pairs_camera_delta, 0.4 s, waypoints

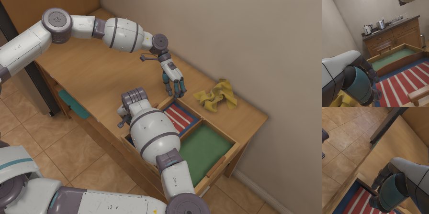R -114 82 1167, 33 61 72, -68 -38 63, 19, tips 21 39 153, 29 78 154, 6 78 155. L 61 -61 1267, 6 83 56, -68 -38 63, 18, tips 22 -39 153, 30 -77 155, 6 -77 154. Base. Camera 1114, -1 -59 -81

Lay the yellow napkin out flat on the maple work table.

R: position x=+0 y=-4 z=-3 rotation rx=+0.8 ry=-0.8 rz=+0.5 grip=+1 thumb thumb_x=+0 thumb_y=-1 thumb_z=+0 index index_x=+0 index_y=+0 index_z=+0 middle middle_x=+0 middle_y=+0 middle_z=+0 | L: position x=-1 y=-3 z=-4 rotation rx=+1.0 ry=-0.8 rz=+0.7 thumb thumb_x=+0 thumb_y=+0 thumb_z=+0 index index_x=+0 index_y=+0 index_z=+0 middle middle_x=+0 middle_y=-1 middle_z=+0
